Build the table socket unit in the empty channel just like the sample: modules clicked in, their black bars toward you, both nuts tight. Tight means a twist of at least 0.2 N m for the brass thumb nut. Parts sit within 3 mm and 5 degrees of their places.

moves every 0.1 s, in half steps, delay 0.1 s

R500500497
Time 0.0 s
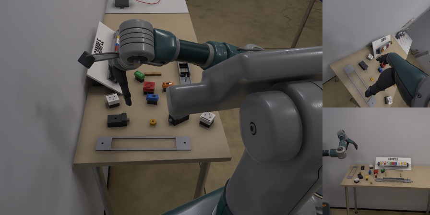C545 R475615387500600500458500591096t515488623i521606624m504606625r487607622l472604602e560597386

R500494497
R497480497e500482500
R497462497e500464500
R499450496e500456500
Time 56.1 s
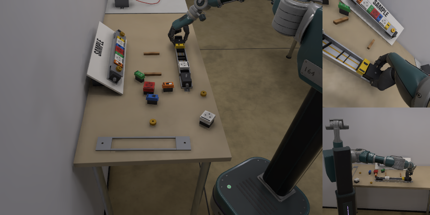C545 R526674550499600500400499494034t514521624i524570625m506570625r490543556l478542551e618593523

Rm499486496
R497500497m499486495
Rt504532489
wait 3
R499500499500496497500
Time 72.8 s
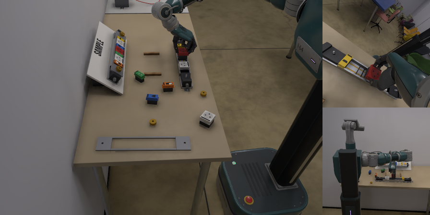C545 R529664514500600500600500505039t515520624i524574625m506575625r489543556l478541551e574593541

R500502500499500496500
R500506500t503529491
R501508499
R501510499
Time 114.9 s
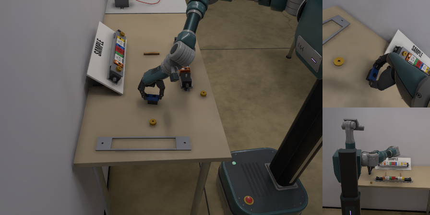C545 R494674444500600500401500511041t515517625i524573626m506573625r490541566l478539560e549593513

R501496499t503537488i498483495m499483494r500500497l501500497
R504480499t503537488i498481495m499481494r500500497l501500497
R504460499m500480493
R504446501500504500500t504536488r500500497l500500498
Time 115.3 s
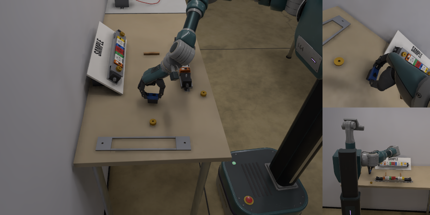C545 R494672444500600500400500510039t514519624i524573625m506573625r490541562l479539556e549592513

R504442507500508500500t504534489i498482495m499481493r500500497l500500498
R510450519500520500500t504532491i498484496m499482494l500500498
R516462531500536500500t503529492i498485497m499483495r500501497l500501498
R525476546501552501500t503528493m499484495l500501498
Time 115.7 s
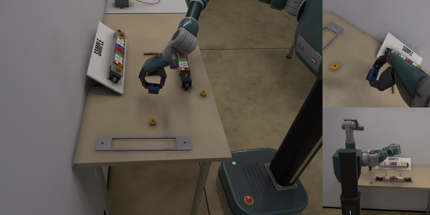C545 R496661447500600500402500521039t515519624i524573625m507573626r490540559l479539554e550587516

R530486557501566501500t503526493i498486497m499485495r500501498
R533492563501574499500t503524494i498487497m499486495r500501499l500501499e501498504
R533496566501578499500t503523495m499487496r500501499l500501499
R533498569501580499500t502523495i498488497l500501499
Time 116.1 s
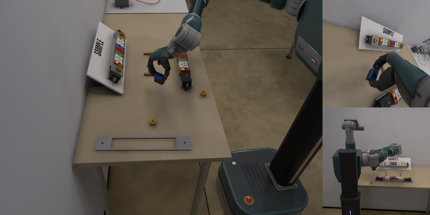C545 R502658460500600500424500565040t515518624i524573626m506573626r490542557l478541552e552586518

R534500570500580500500t502525494i499487497r499501499
R533502569501580499500t502527493i499487497
R530502568501578499500t502529492i499486497m500486495e505488511
R530500571501578499500t502530492i498485497m500485495
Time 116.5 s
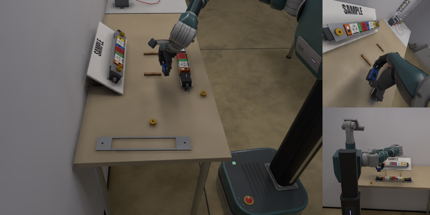C545 R509658475500600500473500596039t516518624i524572625m506572626r489543556l478542551e553589520

R528498573500580500500t502531491i498485496
R531502573501580499500
R533502571501580499500t502529492
R534500567500578500500
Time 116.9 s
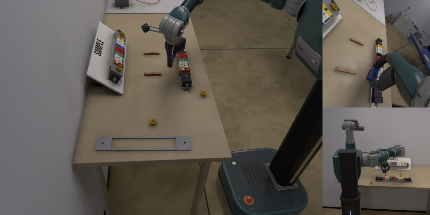C545 R515658491500600500532500595039t515518624i523572625m506572626r489543556l478542551e557588525

R534500567500578500500
R534500570501578499500t502528493i499486497m500486495
R534498573501578499500
R534500570500576500500
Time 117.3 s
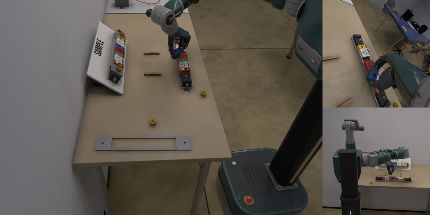C545 R522658506500600500579500561039t515518624i524572625m507572626r489543556l478542551e565590533

R531502564500570500500t502527493i498487497m499486495
R524504551500560500500t502526493
R518506541500546500500t502526494
R511510526500530500500i499487497
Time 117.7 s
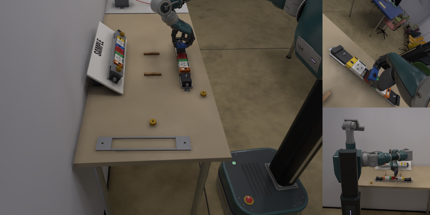C545 R528659519500600500599500516039t515518624i523572625m506572626r489543556l478542551e574591541

R507514513500516500500e494466500
R504508504
R501498501501502501500t502527493
R504500499
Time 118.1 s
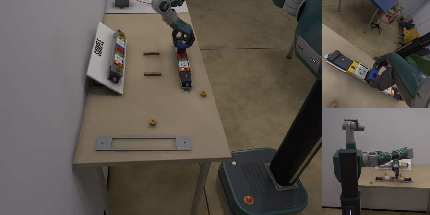C545 R529661522500600500600500505040t515518624i524572625m506572626r489543556l478542551e575587542

hold
Rt502529493i499486497m500485495
hold
hold
R503500497499498499500
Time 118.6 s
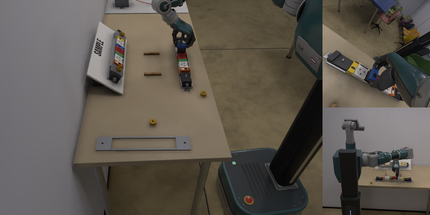C545 R529662522500600500600500505039t515518624i524572625m507572626r489543556l478542551e575587542

R504502499499498496500t503528493i498487497m499486495e490488496
R503504500
R501506499t503527493
R503512500
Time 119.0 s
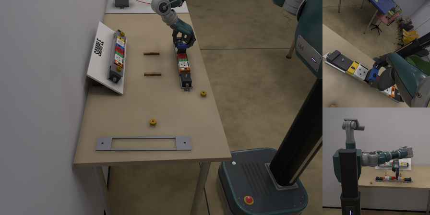C545 R529662522502600499600498506039t515518624i524572625m507572626r489543556l478542551e574585541

R503510500
R504510499
R503510497
R503510497
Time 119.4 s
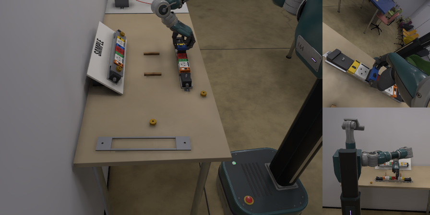C545 R529665522502600499600498506039t515518624i524572625m507572626r489543556l478542551e574586541

R501510499
R501508499
R503508497
R503508497
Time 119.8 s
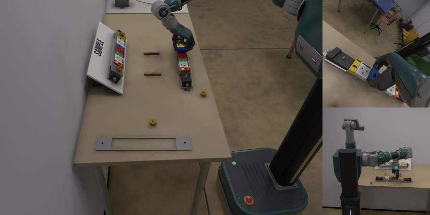C545 R529667522502600499600498506039t515518624i524572625m507572626r489543556l478542551e573587540

R503508497
R501506499
R501504501
hold
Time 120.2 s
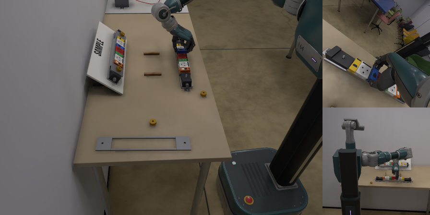C545 R530669522502600499600498506039t515518624i524572625m507572626r489543556l478542551e572588540

R500502503
R501504501500500500500
R500504497
R501508496t504528493
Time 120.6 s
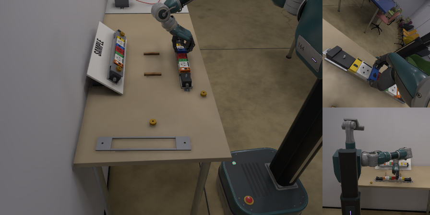C545 R529669523502600499600498506039t515518624i524572625m506572625r489543556l478542551e572588540

R501510496
R501512499
R501512499
R501514499
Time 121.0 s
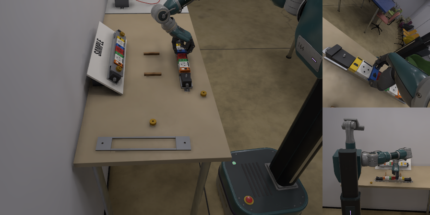C545 R529671522502600499600498506039t515518624i524572625m507572625r489543556l478542551e572589539

R501518499
R501522499
Rt503530492i498485496m499485495
R501512499
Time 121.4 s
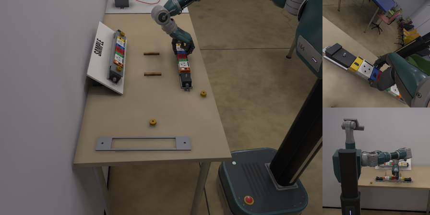C545 R529673522502600499600498506039t516518624i524572625m507573625r489543556l478542551e571589539

Rm499484495
R501510499t503531491
hold
Rt501515498i499493499m500492498
R501508499t500499500i500499500m500499500
Ri500501500m500501500
R501506499t500498500i500501500m500502500
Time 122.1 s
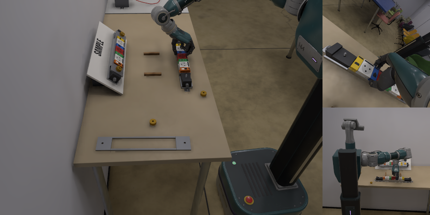C545 R529673522503600499600498506041t515517624i524574626m506573625r489543556l478542551e571590539

Rt500498500i500502500m500502500
R501502499t500496500i500503500m500503500
R503492497t500491500i500510500m500510501r500498503l500499501
R503480497t500487500i500517500m500517501r500498506l501498505
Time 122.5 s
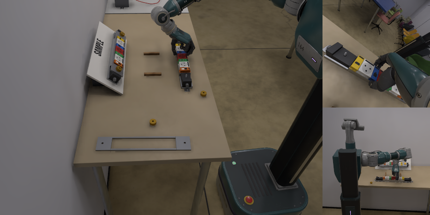C545 R529673522503600499600498506048t515514624i524577625m506577625r489543556l478542551e571590539

R500466486500504500500t500488500i500516499m500515500r500499504l501499504
R495460469500510500500t500493500i500508500m500508500r500500503l501498504
R487464443500520500500t500498500m500502500r500500502l501498503
R478474419500528500500i500499500l501499503e468492475
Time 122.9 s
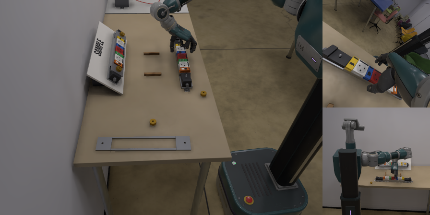C545 R528666518502600499600498501077t515501624i524594625m506593626r490541561l479539556e571588539

R471488398500536500500r500500502
R470496382501542501500r500500502
R469500375500544503500r500500502l500500501
R466500375499544501500r500500502
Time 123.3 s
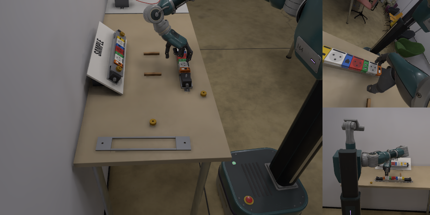C545 R521664495502600499596498473076t515501624i524592625m506593626r490541564l479538558e564587532

R464502376499546501500l500501501
R463502375499546501500e463506450
R464502373499546501500
R466502372499546501500
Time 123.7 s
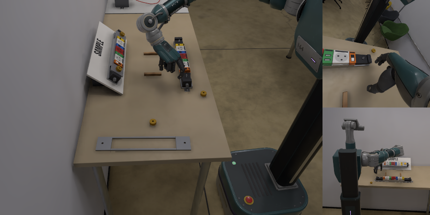C545 R513664468501600499582498443076t515501624i524592625m506593626r490541566l479539559e555589522

R467502371500546503500
R466498372500546503500
R466498372499544501500
R464496373499544501500
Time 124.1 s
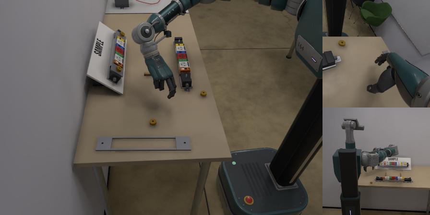C545 R505664441501600499558499419076t515501624i524592625m506593626r490541566l479539559e547591510

R464496373500546503500
R466498375500546503500e475492422
R467500379500544503500e479496420
R468502383500542503500e482500415
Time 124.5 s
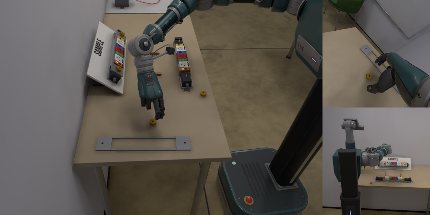C545 R497664414501600500529499404076t515501624i524592625m506593626r490541566l479539559e541591494

R472506399500536503500e487506421
R479506418500528503500
R487512446500520503500
R493516473500512503500
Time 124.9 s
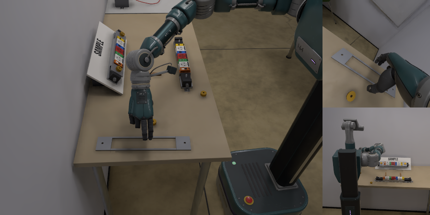C545 R491665394501600500505500400076t515501624i524592625m506593626r490541566l479539560e538591477

R499514490
R501506496
hold
hold
hold
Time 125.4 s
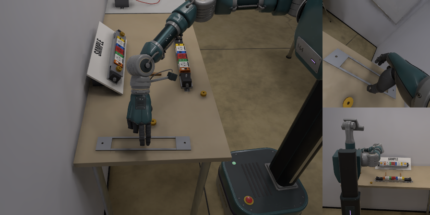C545 R490668392500600500501500400076t515501624i524592625m506593626r490541566l479539559e538592474

Rt500499500i499501500m500498499
Rt500496500i497505500m499484495
Rt500492500i495509500m498461479
Rt500489499i493509499m499458461
Rt500491499i494507499m501471460
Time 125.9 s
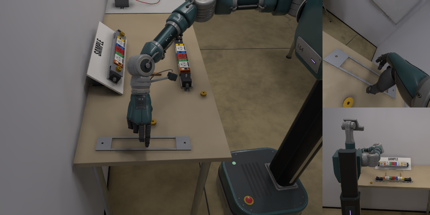C545 R490668392500600500501500400071t515495624i520600625m504562612r490541566l479539560e538592474

Ri497504499
Rm501497491
Rm501500494
Rt500502501
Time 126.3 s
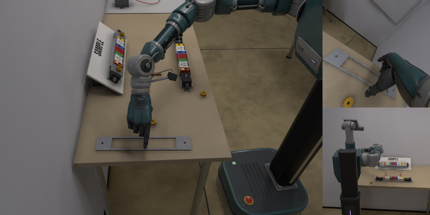C545 R490668392500600500501500400071t515488623i515606624m506543578r490541566l479539560e538592474

Rt500511502i500494502
R503502500t500515501i500489502
R501508499i500488501
R501518499499500499500i500489497
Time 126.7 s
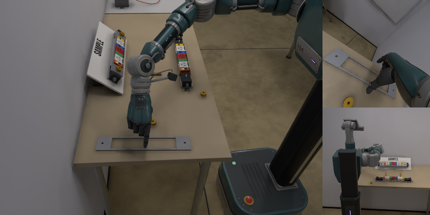C545 R490668392500600500501500400057t515499624i515596626m506544574r490541566l479539560e538592474

R503526497i499490491
R504532499i500494493
R504536499t500499497i500496492
R504538501t500503494i500498494
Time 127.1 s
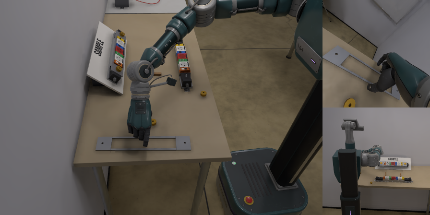C545 R490674392500600499501499400045t515504624i515584618m506544574r490541566l479539559e539596473

R503532500t500505492
R501524499t500504493i500500499
R501514499t500504494i500499500
Rt500504501i501496500m500500499r500500499l500500499
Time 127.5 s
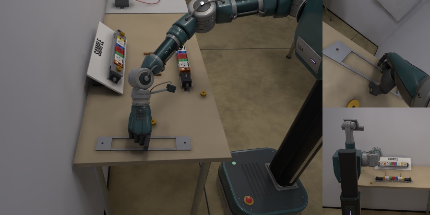C545 R490681392500600499501499400039t515509616i515582613m506544574r490541566l479539560e539601471

Rt500500499i499500500m499500500r500499500l501500500
Rt500500497i500501500
Rl500500501
hold
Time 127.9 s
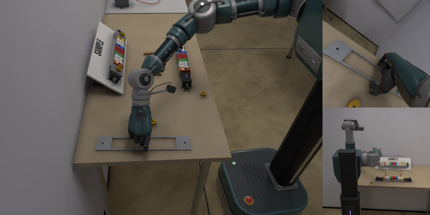C545 R490681392500600499501499400036t516511614i515581613m506544574r490540566l479539559e540602471

Rm501500500
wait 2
R501500496
R500502494501500501500
R500504494
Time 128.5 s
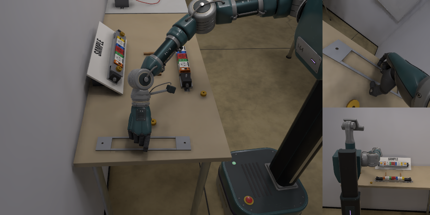C545 R490681392500600499501499400036t515511612i515582613m507544574r490540566l478539560e540602470

R500506497
hold
R503502500
R501502499
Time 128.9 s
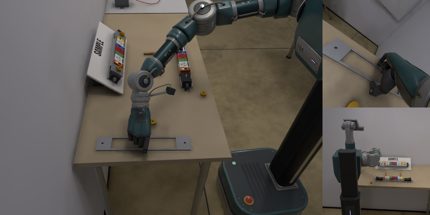C545 R490682391500600500501500400037t515511612i515582613m507544574r490540566l478539560e540603469

hold
R504502499
hold
hold
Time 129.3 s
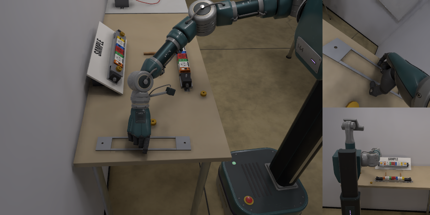C545 R490683391500600500501500400037t515511612i515582613m507544574r490540566l478539560e540603469

Rt500501499
Rt501506494
Rt502512494
Rt501511496
Rt499501502i501493499m500500499l501500499
Ri501491499m500500498r500501498l501500498
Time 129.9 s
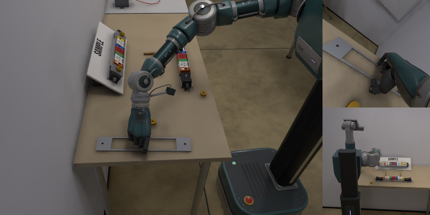C545 R490683391500600500501500400031t517518608i515585613m507544574r490540566l478539560e540603469

Rt499501500i501490496m500500497
Rt500503498m500500497r500500497l500500498
R503500500t501504498i501495497r500500498l500500498
Rt500501499i500499499m500500498r500501498
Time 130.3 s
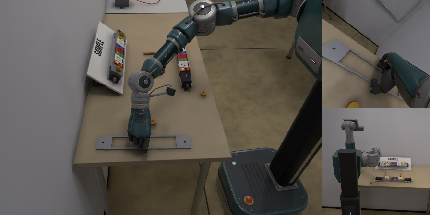C545 R490683391500600500501500400025t516519608i516575609m507544571r490540563l479539557e540603469

Rt501504498i501496497r500501499
Rt501504498i501496497
Rt501505498i501496498
Rt500504499i500497500r500500499l500501499
Rt500504500i500496500m500500499
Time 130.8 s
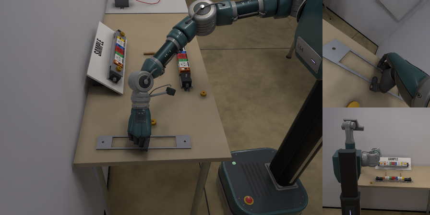C545 R490683391500600500501500400018t517524605i517570606m507544569r490541562l479539556e540603469

Rt500504499i500496499r500500499
Rt501503500
R503494497t500497503i499503503m500500501r500500501l501499501
R503488500t499488506i498511506m500500504r500499503l500500502
